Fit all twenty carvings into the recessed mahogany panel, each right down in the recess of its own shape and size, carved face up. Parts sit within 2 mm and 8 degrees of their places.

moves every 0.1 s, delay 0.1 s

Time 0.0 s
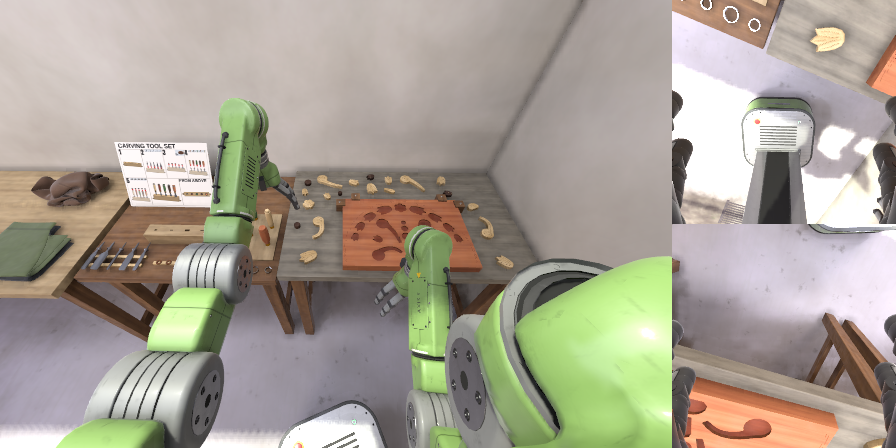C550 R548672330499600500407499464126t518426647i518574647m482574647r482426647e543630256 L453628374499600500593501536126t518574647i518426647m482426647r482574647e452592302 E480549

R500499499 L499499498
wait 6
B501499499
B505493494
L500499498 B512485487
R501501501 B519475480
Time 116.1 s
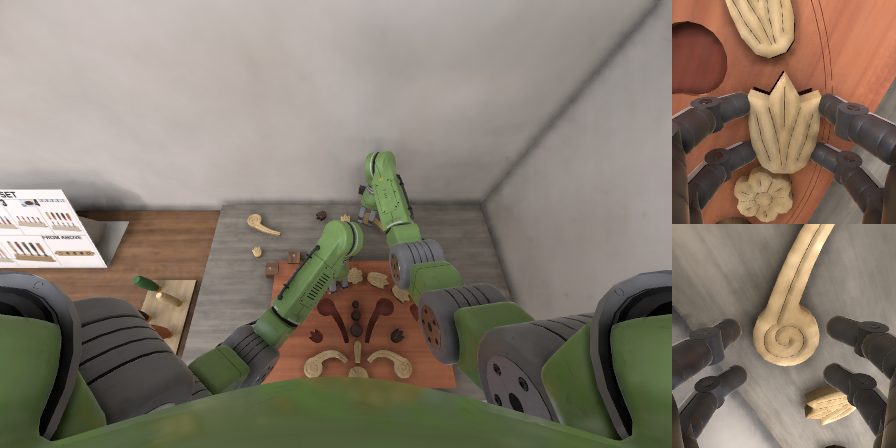C561 R530698375499600499460499408055t518465647i518536646m482536646r482465647e542627298 L496693313488599494461500592040t519528646i518472646m482474646r482526646e458640253 E500560

R500500499
L500501500
R499502499 L500507500500501500500
R499505498 L500514499
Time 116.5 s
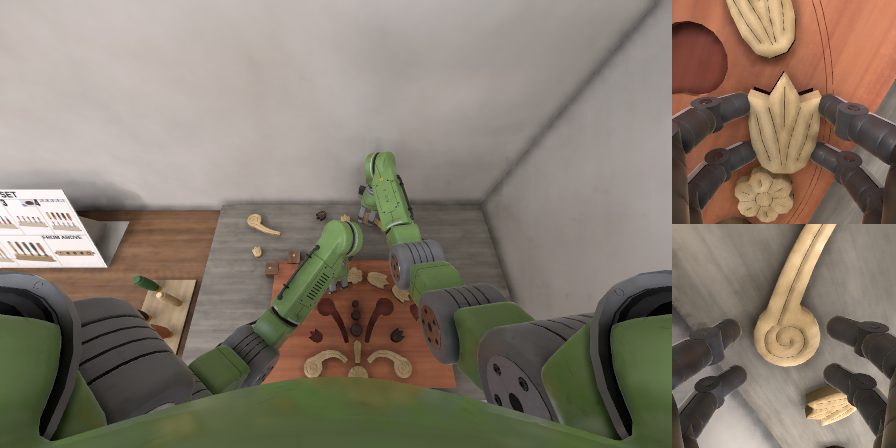C561 R530698375499600499460499408055t518465647i518536646m482536646r482465647e542627298 L496693313488599494461501592040t519528646i518472646m482474646r482526646e458640254 E500560

R500506498 L501511498499501500500
R500506498 L502504499
R500506498 L503500500
R499507498 L503500500501500499500
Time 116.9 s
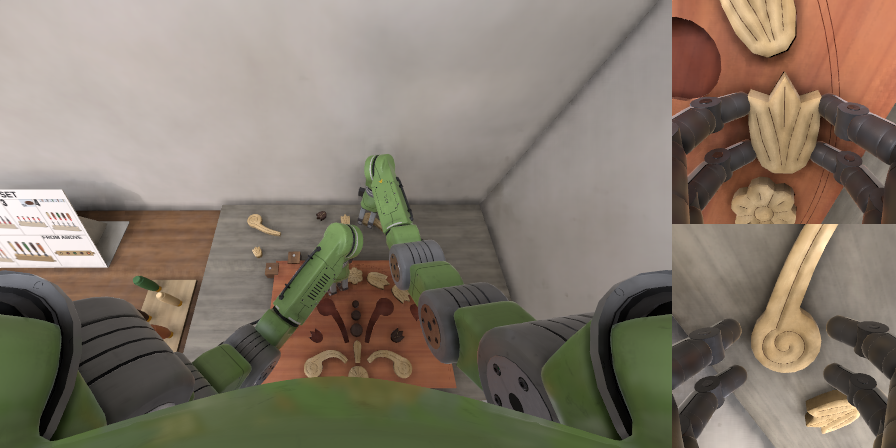C561 R530701374499600499460499408055t518465647i518536646m482536646r482465647e542627298 L497697313488599493462501592040t519528646i518472646m482474646r482526646e458641254 E500560

R499507499 L501501500502500497500
R500506499 L499502499502500494500
R501504499 L498503499503500493500
R501502500 L498503499503500494500
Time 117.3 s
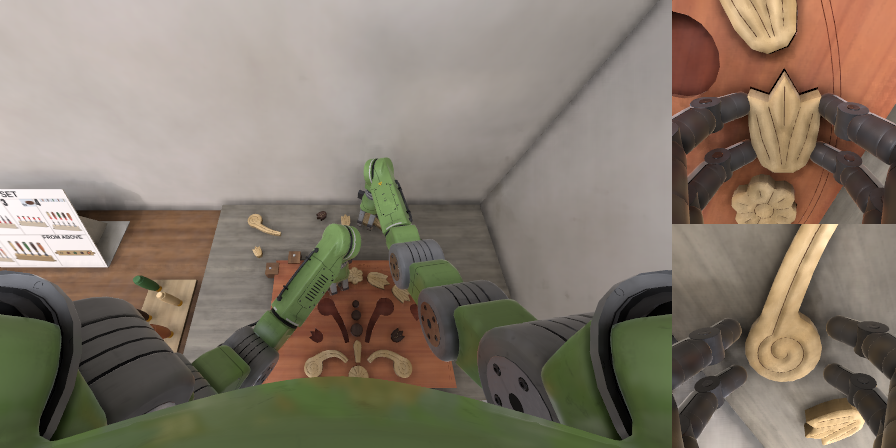C561 R530704374499600499460499408055t518465647i518536646m482536646r482465647e543627299 L497698313493600496462502592040t519528646i518472646m482474646r482526646e456642251 E500560

L498503498502500496500
L498503499501500498500
L498503499
hold
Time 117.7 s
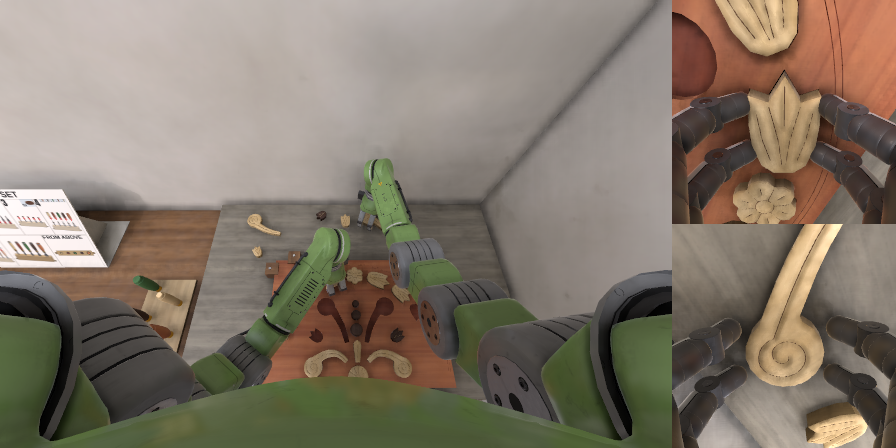C561 R530704375499600499460499408055t518465647i518536646m482536646r482465647e542627299 L497698313499600498462501593040t519528646i518471646m482474646r482526646e454642249 E500560

R500500499
hold
Lt499483494i501525491m501519494r501480494
hold
R499499499 Li501525492m501519495r501480495
R499498499
hold
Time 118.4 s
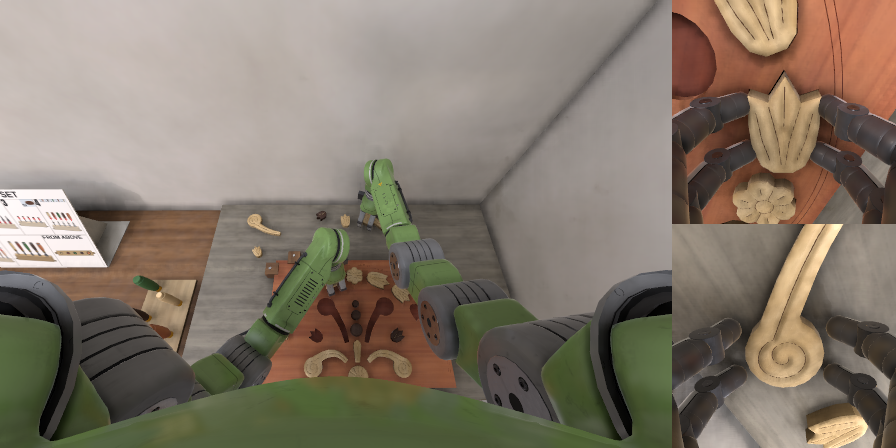C561 R530704375499600499460499408055t518465647i518536646m482536646r482465647e542627299 L496698313499600498462501593040t518528646i518472646m482474646r482526646e454642249 E500560

hold
Li501525491m501520494r501481494
hold
Rt500506500i500495500m500495500r500506500 Lt500491498i501513497m501510498r501490498
R500500500t500511500i500489500m500489500r500511500 L499502499t500500501i500501500m500501500r500499500
Rt500511500i500489500m500488500r500511500 Lt500501500i500499500m500499500r500501500
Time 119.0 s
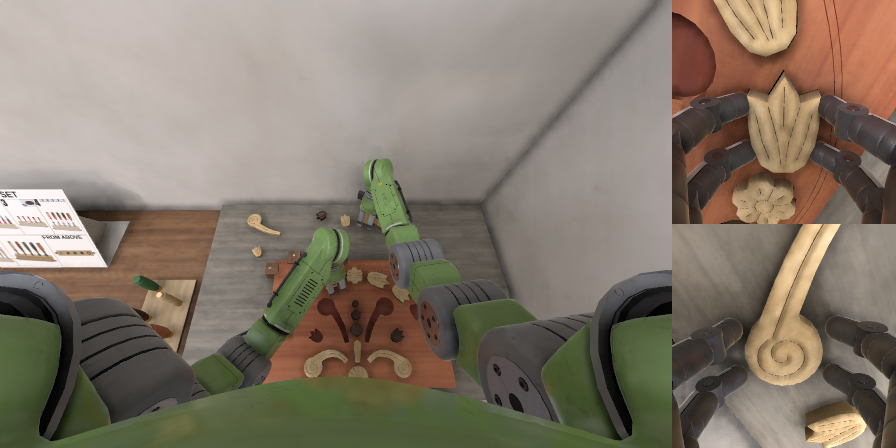C561 R530704375499600499460499408046t518470647i518532646m482532646r482469647e542627299 L496698313499600499462501593042t519529646i518471646m482473646r482526646e454642249 E500560

Rt500503499i500496499m500496499r500505499 Lt500501500i500499500m500498500r500502500
Rt500507497i500490497m500489497r500511497 L499501499t500502499i500499500m500498500r500502500
Rt500514495i500480494m500480494r500520493 L499500498t500503499i500498500m500497500r500503500
R500495499t500517494i500476492m500476492r500524491 L499498498t500505500i500495501m500493501r500508501
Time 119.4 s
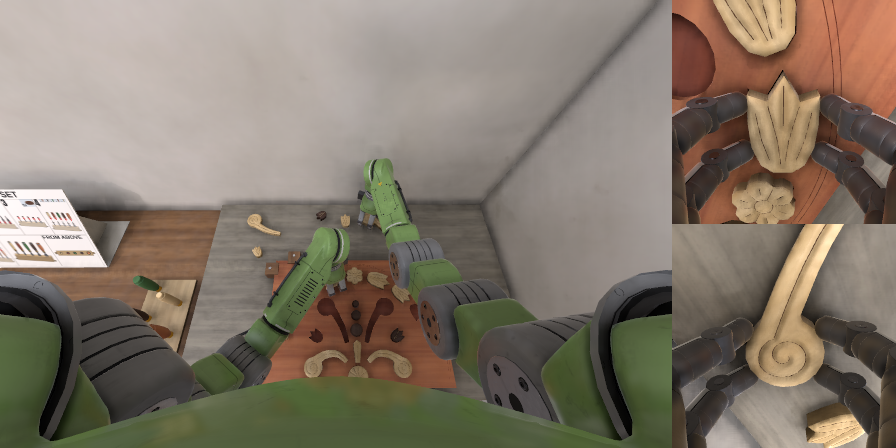C561 R530704374499600499460499408037t518474646i518527646m482528646r482474646e542627299 L496698313499600498462501593046t519531646i518469646m482471646r482528646e454642249 E500560

R499489499t500516495i500477493r500523492 L499494499i500494501m500491501r500510501
R499483499t500513496i500482495m500481494r500519494 L497490501500498500500i500497501m500494501r500507501
R500477499 L492488505500494499500i500499500m500498500r500502500
R499473497 L482489514500487499500
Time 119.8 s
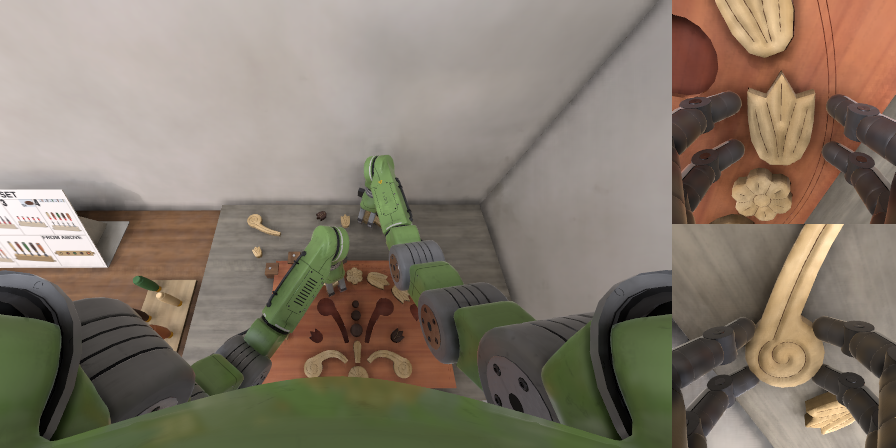C561 R530698374499600500460499408036t519475646i518526646m482527646r482475646e542627298 L495695314499600498459501591055t519535646i518464647m482464647r482536647e454642249 E500560

R497475494499501500500t499514495i500479493m500478493r500521493 L469493526501478500500
R492482485t499515495i500478492m500477492r500522492 L459497536501470500500
R486491471499502500500 L453499540500465500500
R480498455500503500500i500478493 L450499542500462500500
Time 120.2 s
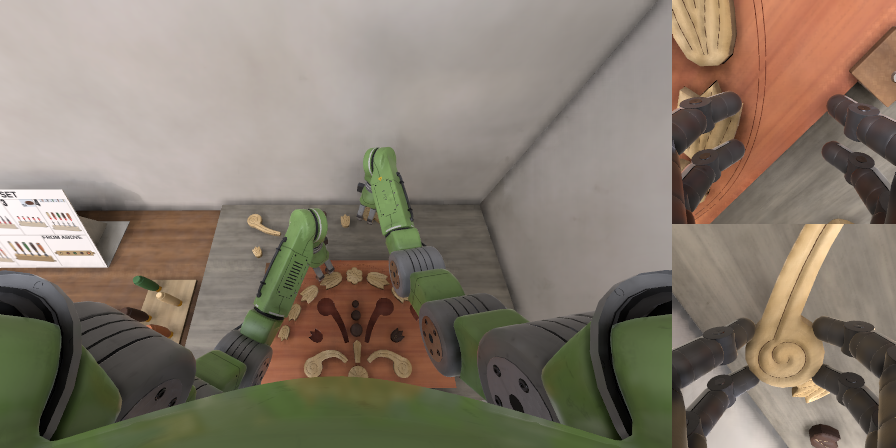C561 R527690368499600499459499409035t519475646i518526645m482527646r482475646e542630291 L479693327501600498427502568055t519535646i518464647m482464646r482536647e455641254 E500560

R475499443500504500500 L447500541500461501500
R473499438499504500500 L447499541501461501500
R472500437498504499500 L448498542501462501500
R472501438498504499500 L448498543501462501500
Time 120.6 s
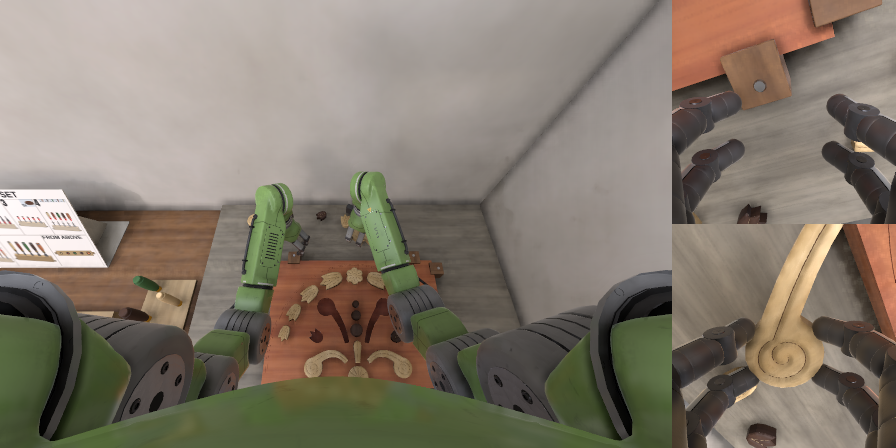C561 R517690344499600500453500411035t519475646i518526645m482527646r482475646e542638271 L457693345502600499402503518055t519535646i518464647m482464646r482536647e453640268 E500560

R471500438497504499500 L447499542500462502500
R471500438496504498500 L447502541500462502500
R470500439496504497500 L450506540501463501500
R470501441495504497500 L456510536501467501500
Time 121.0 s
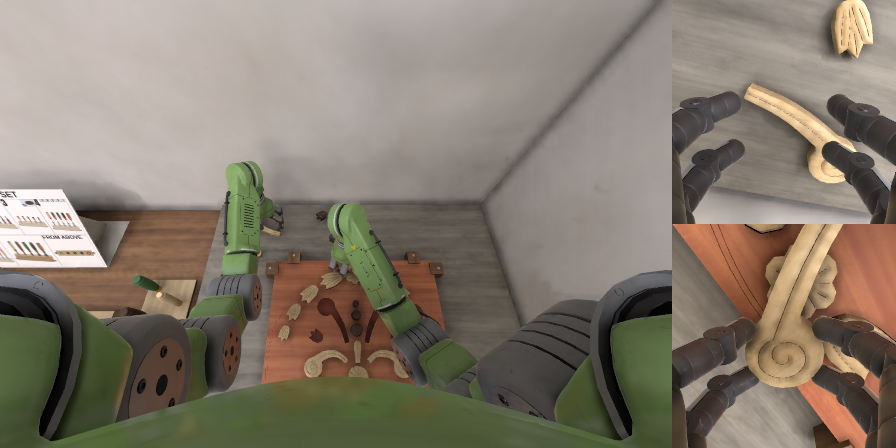C561 R505689318503600497448499414035t519475646i518526645m482527646r482475646e545640256 L434694362502600499407501465055t519535646i518464647m482464646r482536647e446634286 E500560

R471501442495503497500 L465511529501473501500
R474501447496503498500 L476510520502481501500
R479502456496503498500 L487507511502489501500
R486503468 L495504505
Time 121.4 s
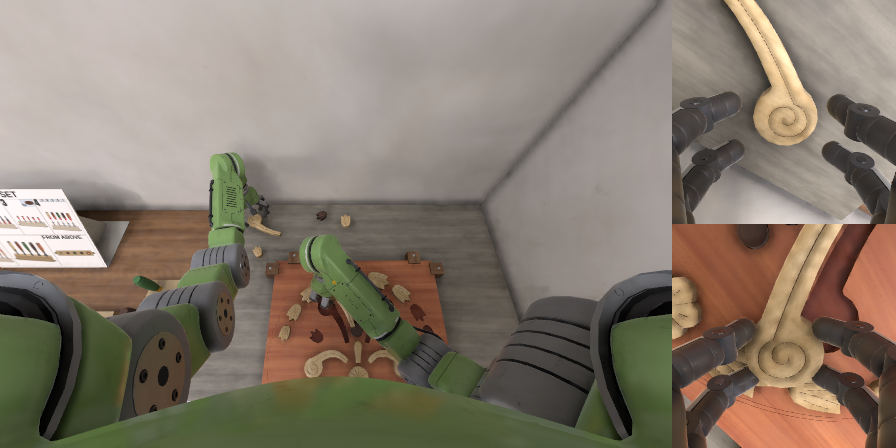C561 R495690297507599492444497417035t519475646i518526645m482527646r482474646e547641250 L423699371502600500421501439055t519535646i518464647m482464646r482536647e441628296 E500560

R493503481
R498501491 L501499500501499500500
R500500497499501500500
hold
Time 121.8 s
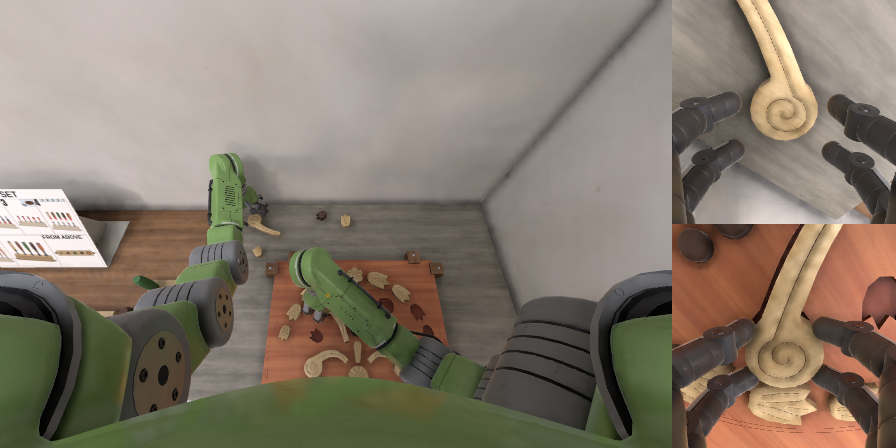C561 R492691292507599491444496418035t519475646i518526645m482527646r482474646e547641250 L423699371502600500422501438055t519535646i518464647m482464646r482536647e440627296 E500560

R500500499499500500500 L501499499
hold
hold
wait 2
R502500500 L502498499
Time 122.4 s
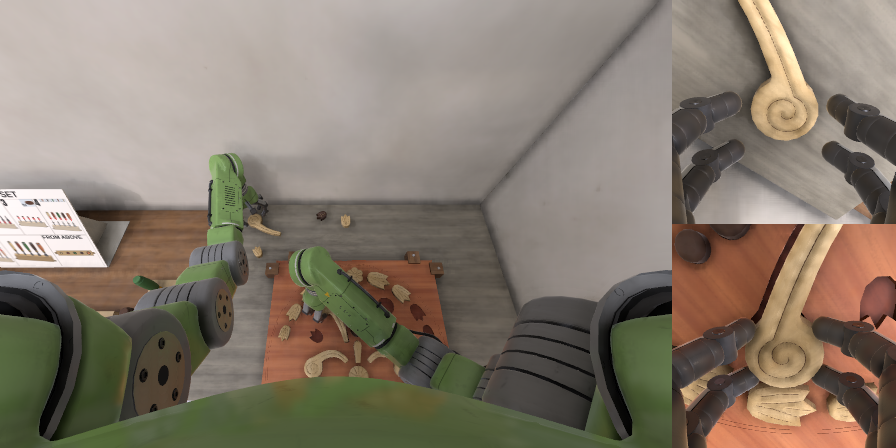C561 R492691292507599490444495418035t519475646i518526645m482527646r482474646e547641250 L423699371502600501422502438055t519535646i518464647m482464646r482536647e440628296 E500560

hold
hold
hold
R502509498 L500502499
R503517498 L500504498
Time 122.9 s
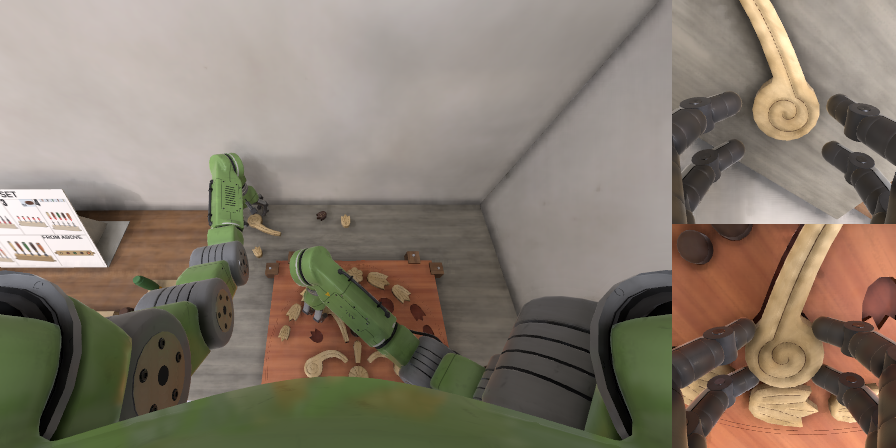C561 R493691292507599490444495418035t519475646i518526645m482527646r482474646e547641250 L423699371502600501422502438055t519535646i518464647m482464646r482536647e440628296 E500560

R502514499 L500506498
R500505501 L500507498
R499501502 L500507498
L501507498
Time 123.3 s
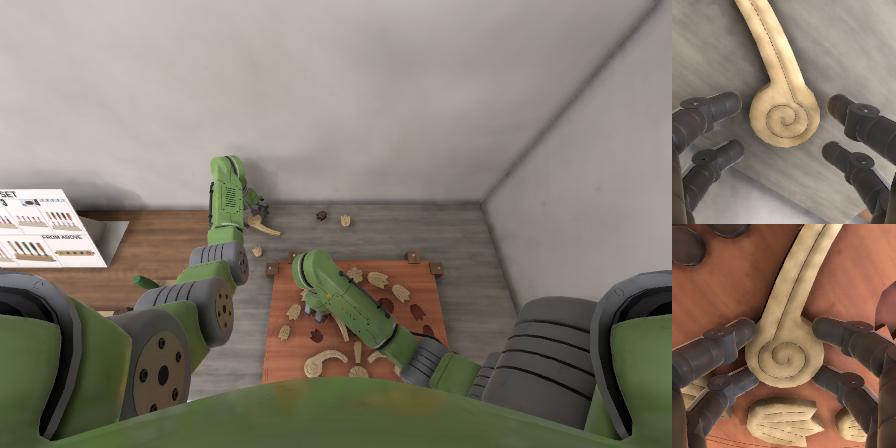C561 R493696293507599490444495418035t519475646i518526645m482527646r482475646e547642250 L423702371502600500422501438055t519535646i518464647m482464646r482536647e440628296 E500560

R500501500502499502500 L501506499
R501502499505499505500i501478493m501477492r501522493 L501505499
R502502498506500506500 L500504499500500501500
R502502498506500505500i501478493m501477492r501522493 L500502499
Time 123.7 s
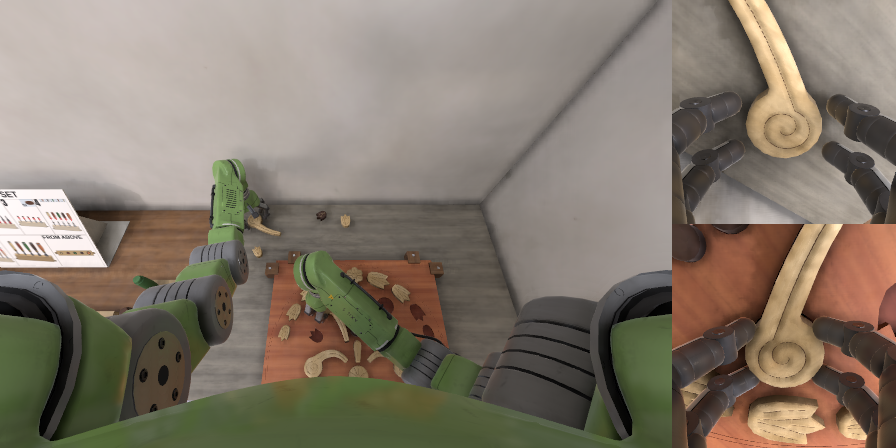C561 R493696293503600494444497417035t519475646i518526646m482527646r482475646e551643247 L423705371501600500422501438055t519535646i518464647m482464646r482536647e440628297 E500560

R502502498504500503500i501478493m501477493r501522493
R502502498502500502500i501478493m501477493r501522493
Rt499514496i501478493m501477492r501522493
Ri501478493m501477492r501522493
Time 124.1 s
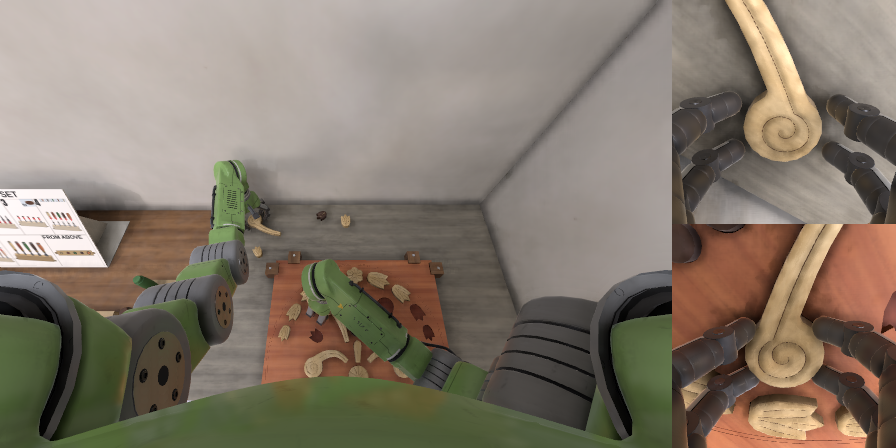C561 R493697293498600499444499417035t519475646i518526645m482527646r482475646e554643244 L423705371501600500422501438055t519535646i518464647m482464646r482536647e440628297 E500560

Ri501478493m501477492r501522493
Ri501478493m501477493r501522493
Rt499511497i501483495m501482495r501517495 Lt500498500i500503500m500503500r500497500
R501501498t500504499i500494499m500494499r500506499 Lt500492500i500509500m500508500r500492500
Rt500499500i500501500m500501500r500499500 L501500499t500489500i500512500m500512500r500488500
Rt500499500i500501500m500501500r500499500 L500500499500500499500t500498500i500504499m500503499r500496499
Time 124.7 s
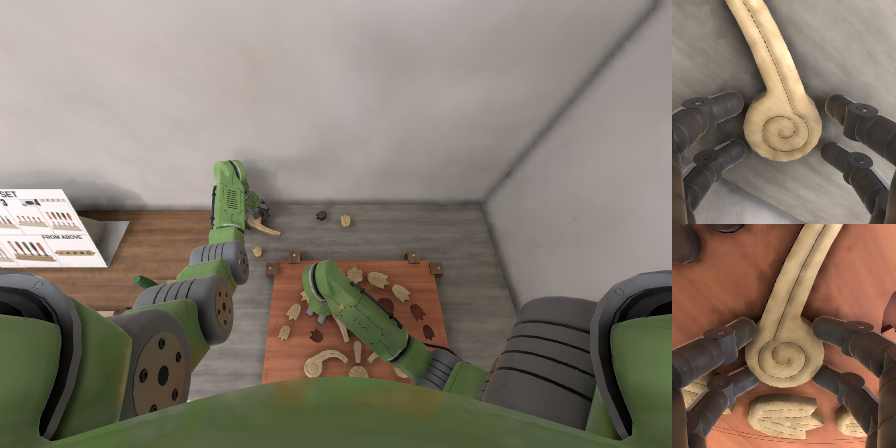C561 R493697292498600499444499417036t519474646i518526646m482527646r482474646e554643244 L423705371501600500422501438045t519530646i518469647m482468647r482532647e440628297 E500560

Rt500498500i500502500m500502500r500498500 Lt500493498i500511497m500511497r500488497
R501500499t500498500i500502500m500502500r500498500 Lt500487496i500519494m500520494r500481494
R501498499t500496500i500504500m500503500r500496500 L501498500t500482495i500524492m500524492r500476492
R501494499t500496500m500503500 L502492499t500484495
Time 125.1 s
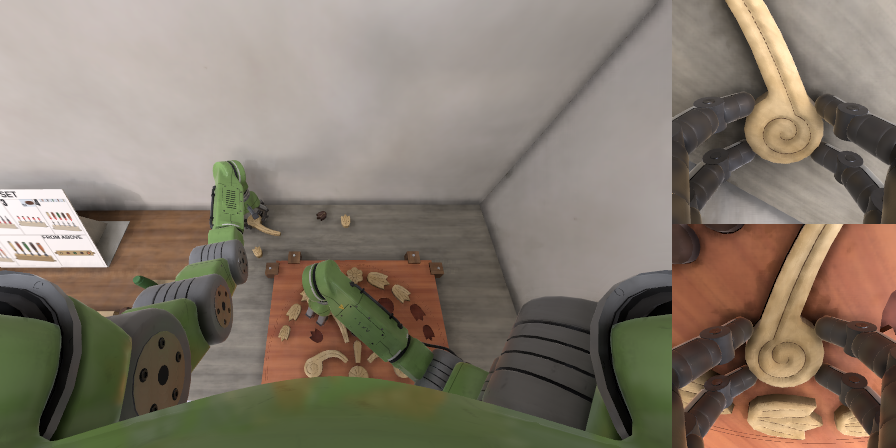C561 R493697292498600499444498417041t519472646i518529646m482530646r482472646e554643244 L423706371502600500422501438036t519526646i518474646m482473646r482527646e440627297 E500560

R502488500i500502500m500502500 L504486497500501500500t499487496i500518494m500519494r500481494
R508483503500501500500r500498500 L512479490500505500500t499491497i500514496m500515496r500485496
R516481508501503500500i500501501r500499501 L523474482500509500500t499490497i500516495m500516496r500483495
R530483518501507499500t499499501r500499501 L537473474500514501500
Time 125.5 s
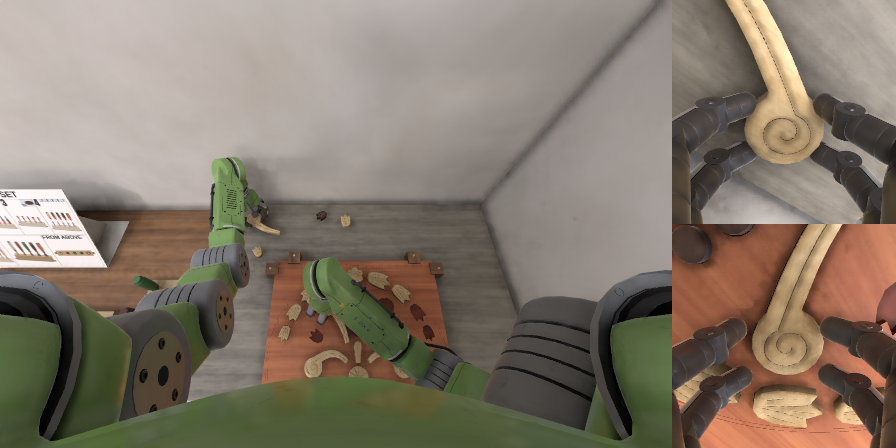C561 R495691293498600499443498418047t519469646i518531646m482532646r482469646e555642243 L426699368502600500419502441035t519526646i518474646m482473646r482526646e443631291 E500560

R544488526500510499500 L548477468500519500500t500487496i500518494m500519494r500481494
R555494530500511499500 L555486463499521500500t500486495i500521493m500522493r500478493
R562498530500513499500m500501501 L556494461499522500500t500485495i500522492m500523492r500477492
R566499526501514499500 L555499461499523500500t499485495
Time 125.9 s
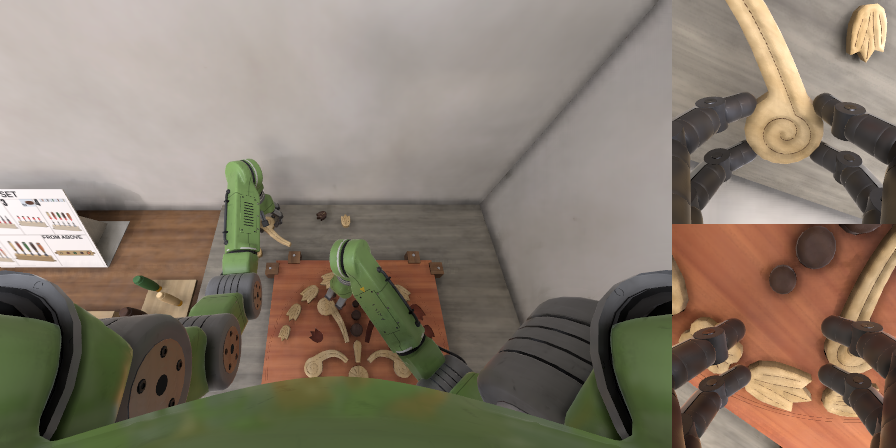C561 R514687305498600499432498426049t518468647i518532647m482532646r482468647e554641240 L445691356501600501406501465035t519525645i518475646m482474646r482526646e451638277 E500560

R568499520501515499500 L554501461499523500500m500523493
R568500512501516498500 L554502460499522499500
R568501504500516498500 L554501460499522499500
R568501495500516498500 L554501459499523499500
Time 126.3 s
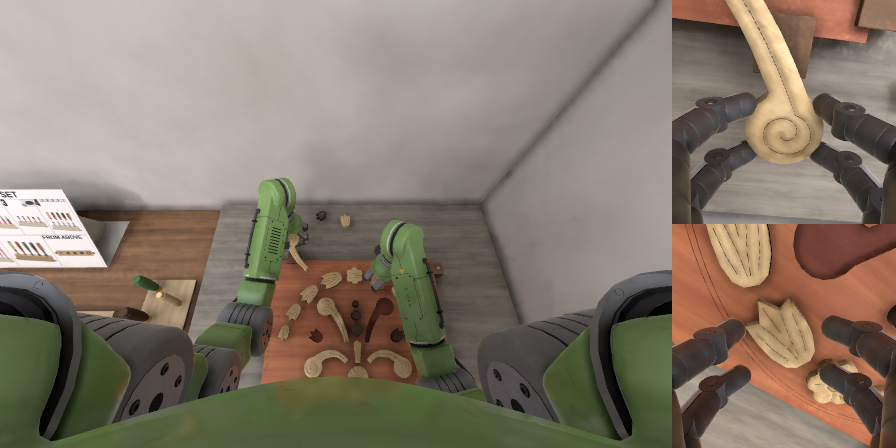C561 R542687313498600500418498443049t518468647i518532647m482533647r482468647e551640237 L468692340501600500400501496035t519525645i518475646m482474646r482526646e455641263 E500560

R568500486500516499500 L555500459499523500500
R566499478500516498500 L555500460499523500500
R563499470500516498500 L556500462499523500500
R558500463500516498500 L555500462498522500500
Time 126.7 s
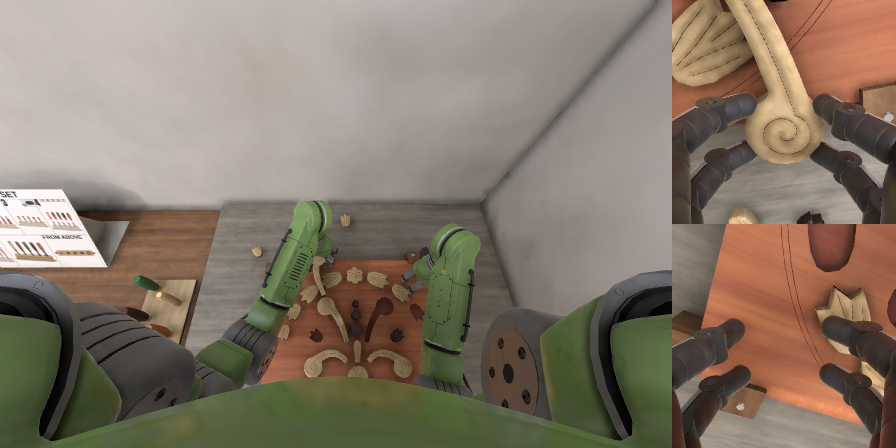C561 R570687307498600500407498463049t518468647i518532647m482533647r482468647e545639235 L491692324500600500404500529034t519525645i518475646m482474646r482526646e457642256 E500560

R552500457500515498500 L554500462496522500500
R547501454499513498500 L554500462496523501500
R543501455499512499500 L553500461495523501500
R535501461499510499500 L552500462495522501500
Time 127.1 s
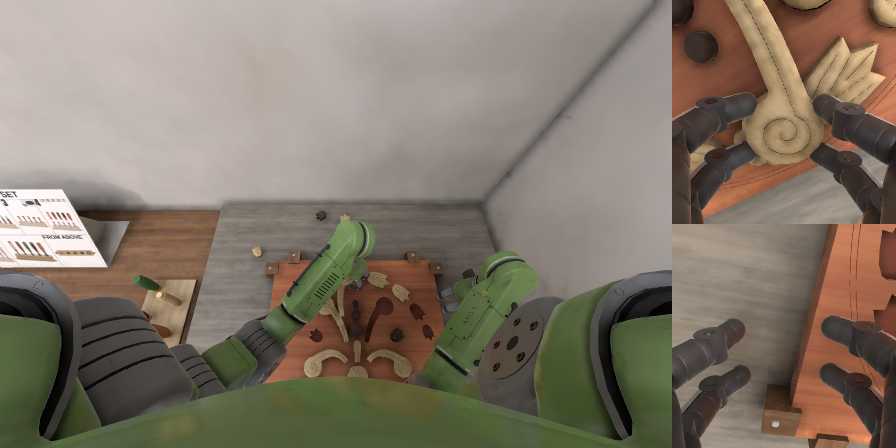C561 R592687290498600501401498483049t518468647i518532647m482533647r482468647e538638236 L514692309497600496418500558034t519525645i518475646m482474646r482526646e464641257 E500560

R526502468499507499500 L550501464495520501500
R516502478499504499500 L542502470495517500500
R508501488499502499500 L532502477496513500500
R502500495 L520501486497508499500
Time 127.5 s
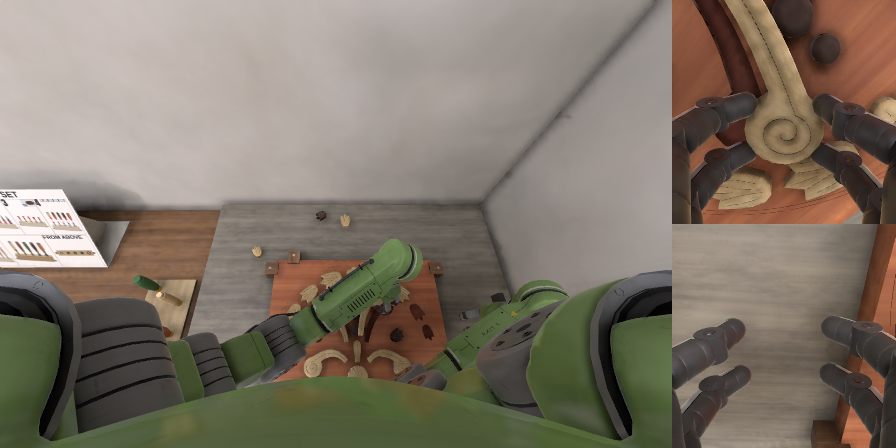C561 R601688279498600501400498492049t518468647i518532647m482533647r482468647e536638239 L533692296493599491436503577034t519525645i518475646m482474646r482526646e474638260 E500560

L510501492499504499500
hold
L500500498500501499500t499491498i501513497m501515496r501485496
Li501513497m501515496r501485496
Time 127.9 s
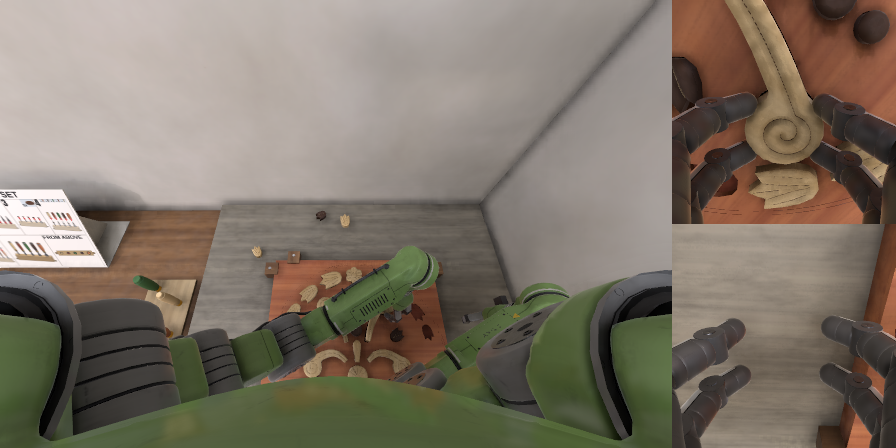C561 R602688278499600501400499492049t518468647i518532647m482533647r482468647e536638239 L537693293493599490441504580034t519525645i518475646m482474646r482526646e476638260 E500560

Lm501515496r501484496
L500499500t499490497i501514496m501516496r501484496
hold
hold
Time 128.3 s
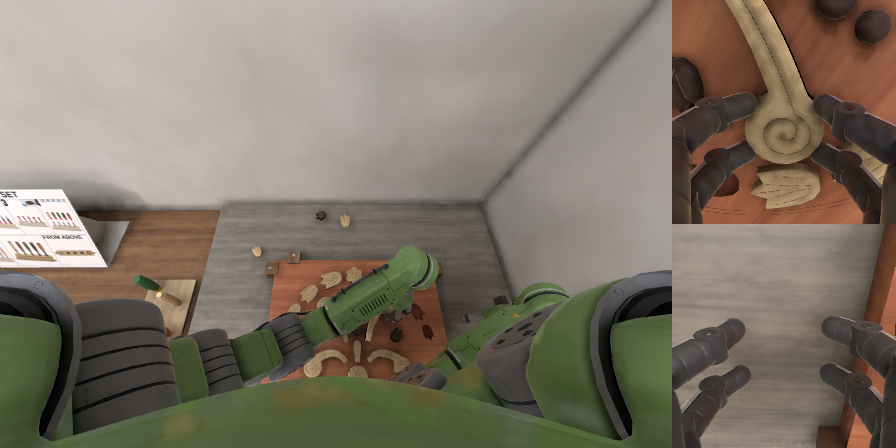C561 R602688278499600501400499492049t518468647i518532647m482533647r482468647e536638239 L537693293493599490441504581035t519526646i518475646m482473646r482527646e476638260 E500560

R498499500
hold
hold
hold
L499507499499500500500
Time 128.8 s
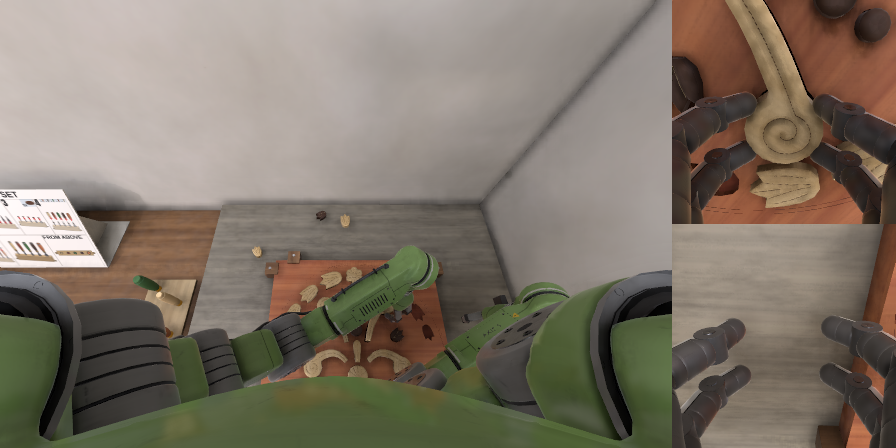C561 R602688278499600501400499492049t518468647i518532647m482533647r482468647e536638239 L537693293493599490441504581035t519526646i518475646m482473646r482527646e476638260 E500560

L499514499
L500512500499500500500
L501504501t499488496i501517495m501519494r501482494
L501500502t499490497i501514496m501516495r501484495
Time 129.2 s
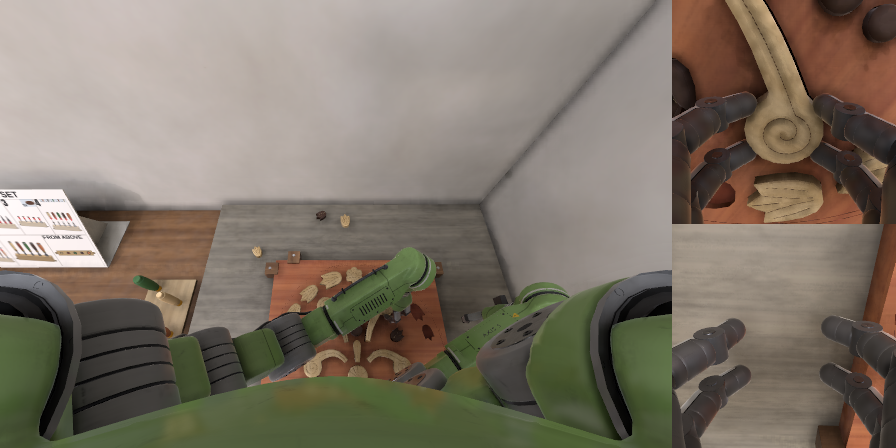C561 R602688278499600501400499492049t518468647i518532647m482533647r482468647e536638239 L538697293493599488441505581035t519526646i518475646m482473646r482527646e476638260 E500560

L502500502t499488496i501516495m501518494r501482494
L501501501503500498500t499487496i501519494m501521493r501480494
L500502500505500496500t499485495i501521493m501523492r501477493
L499502499507500494500i501521493m501523492r501478493
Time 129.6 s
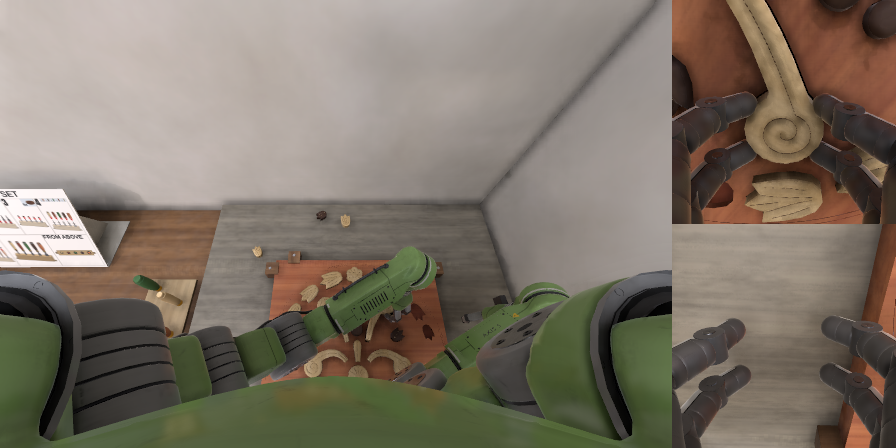C561 R602688278499600501400499492049t518468647i518532647m482533647r482468647e536638239 L538697294494599491441504581035t519525646i518475646m482473646r482526646e475639260 E500560

L499502498506500494500i501521493m501523492r501478493
L499502498504500496500i501521493m501523492r501478493
L499502498502500498500
hold
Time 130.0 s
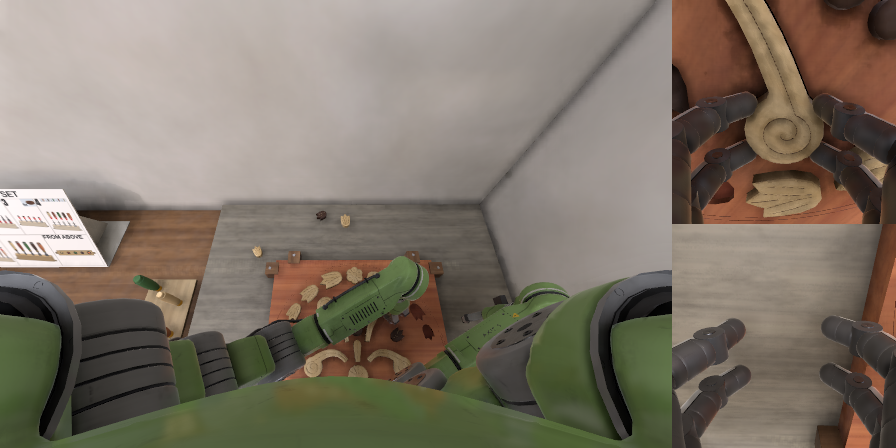C561 R602688278499600501400499492049t518468647i518532647m482533647r482468647e536638239 L538698294501600498441502581034t519525646i518475646m482474646r482526646e470641256 E500560

L499501499
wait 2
Lt500492498i501511497m501512497r501488497
L499500499t500499500i500501500m500501500r500499500
Lt500501500i500499500m500499500r500501500
Lt500502500i500499500m500499500r500501500
L499500499t500502500i500498500m500498500r500502500
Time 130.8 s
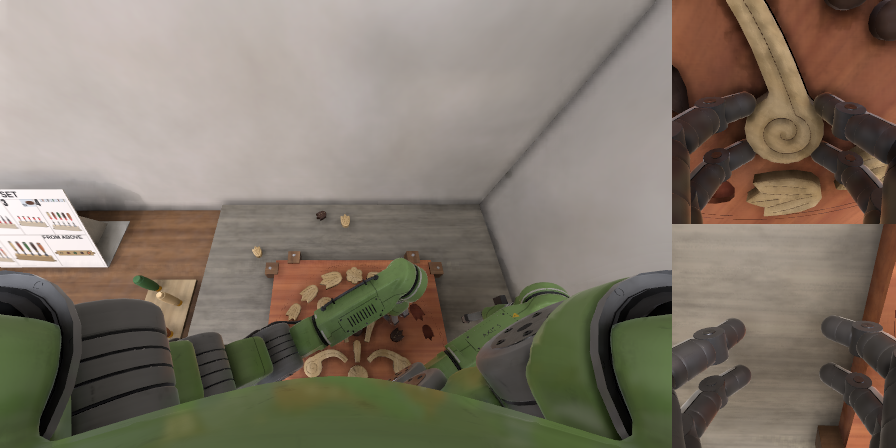C561 R602688278499600501400499492049t518468647i518532647m482533647r482468647e536638239 L538698293501600498442502581038t519527646i518473646m482472646r482528646e470641256 E500560

L499498499t500502500i500497500m500498500r500502500
L499495499t499503500i500496500m500496500r500504500
L499492501m500497500
L495489507i500497500m500498500r500502500
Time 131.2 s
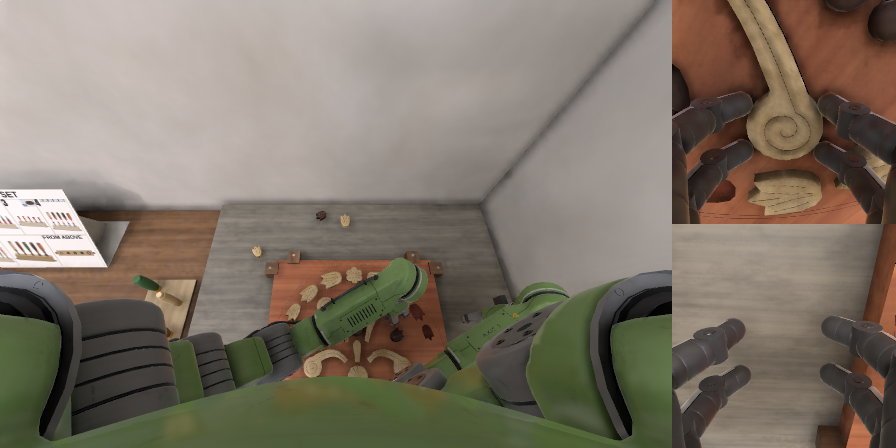C561 R602688278499600501400499492049t518468647i518532647m482533647r482468647e536638239 L537697293501600498441502581044t519530646i518470646m482469646r482531646e470641256 E500560

L489488515t500501500
L479491529t500501500
L470495543500500501500m500499500
L463499553t500501500
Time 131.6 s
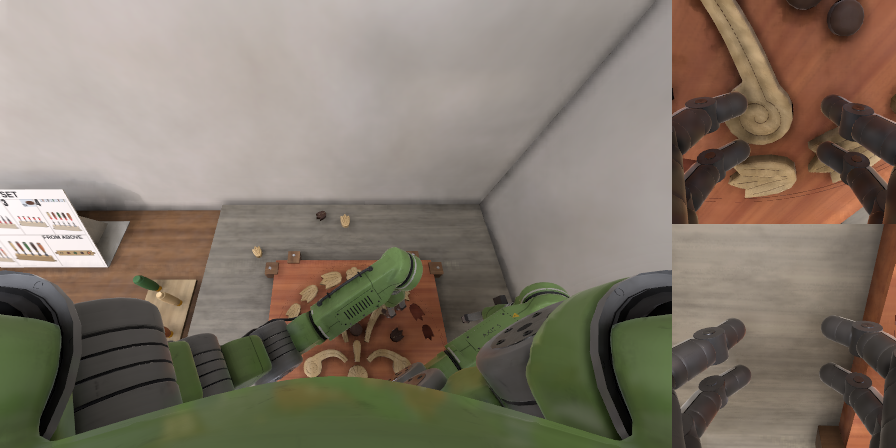C561 R602688278499600501400499492049t518468647i518532647m482533647r482468647e536638239 L531693302501600498441502581047t518532646i518468646m482468646r482532646e468640259 E500560

L462501557
L461501559
L460500559
R499500499 L460499558
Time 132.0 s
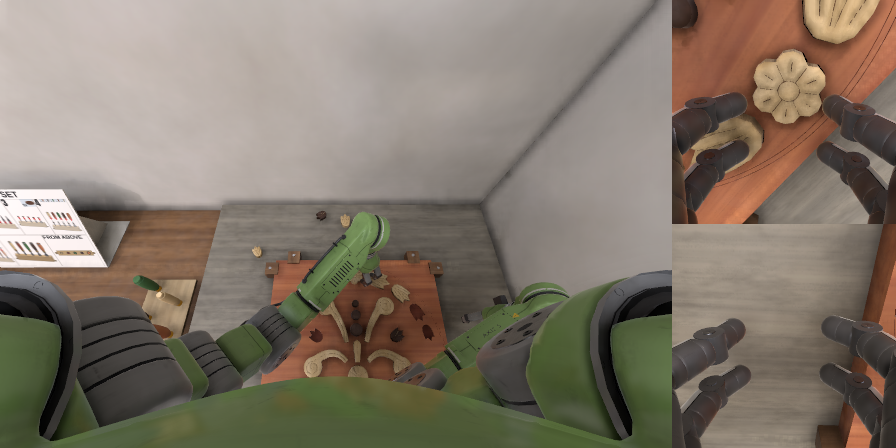C561 R602688278499600501400499492049t518468647i518532647m482533647r482468647e536638239 L515693326501600497441503581048t518532646i518468646m482467646r482532646e467638268 E500560

L460499557502499501500r500501501
L460500558
L461501559
L462503558
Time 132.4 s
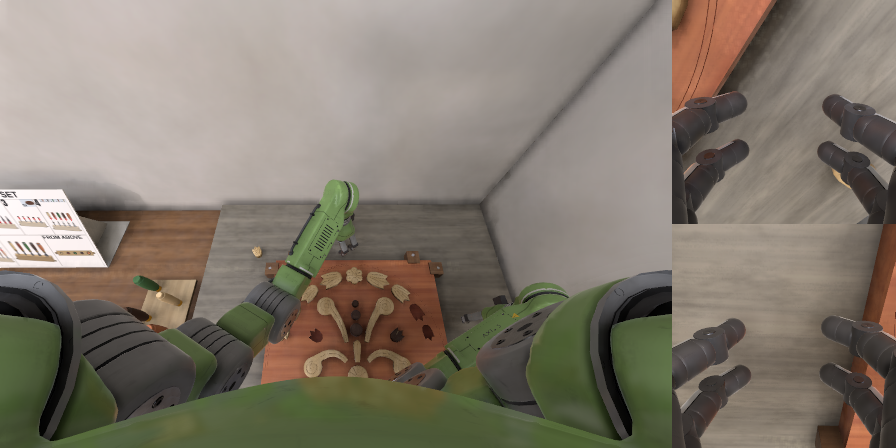C561 R602688278499600501400499492049t518468647i518532647m482533647r482468647e536638239 L498694350500600498441502581048t518532646i518468646m482467646r482533647e467634282 E500560

L464506554
L469510545
L475511535
L484509521
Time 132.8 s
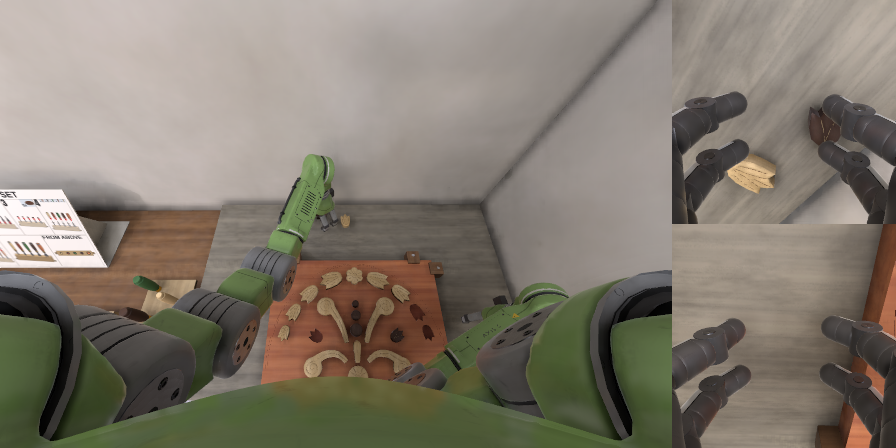C561 R602688278499600501400499492049t518468647i518532647m482533647r482468647e536638238 L484697371500600498441502581048t518532646i518468646m482467646r482533647e465625298 E500560

L492505510
L498502502501500500500
L500499500
hold
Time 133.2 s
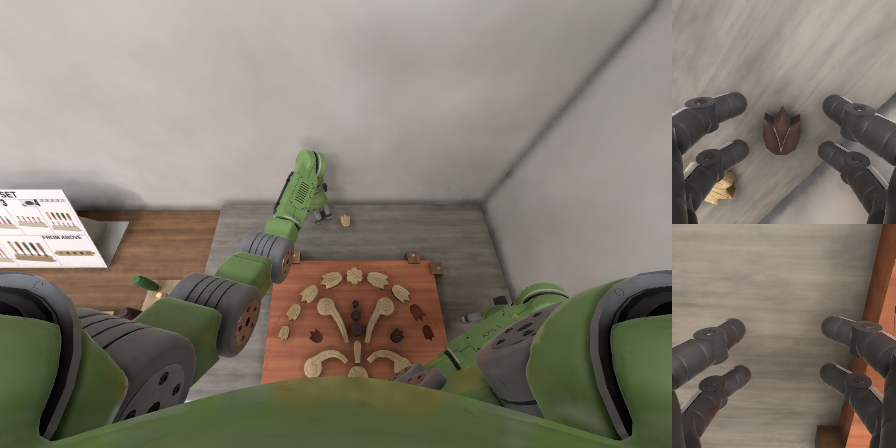C561 R602688278499600501400499492049t518468647i518532647m482533647r482468647e536638238 L481699375500600498441502580048t518532646i518468646m482467646r482533647e464624300 E500560

hold
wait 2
L499500499
hold
L499500499
